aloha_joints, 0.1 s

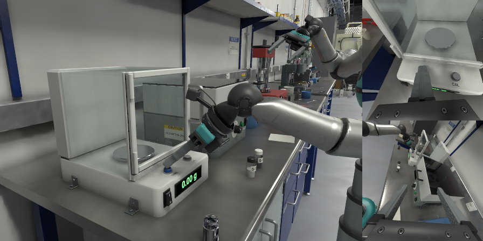R joints 41 58 -8 133 -80 74 -30, 354 -93 1242, 39 77 -51, 89 -18 41, 80. L joints 1 45 27 91 -135 64 -5, 450 539 996, 71 18 -68, 25 -97 0, 0. Torso joints 330. Camera 121 997 1238, 52 -82 -24, -84 -54 -1
[0.025, 0.788, 0.470, 1.590, -2.348, 1.118, -0.090, 0.00, 0.724, 1.004, -0.141, 2.329, -1.405, 1.293, -0.525, 1.00, 0.330]

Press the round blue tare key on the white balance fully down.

[-0.027, 0.818, 0.557, 1.710, -2.316, 1.223, -0.041, 0.48, 0.723, 1.004, -0.141, 2.330, -1.405, 1.292, -0.526, 1.00, 0.330]
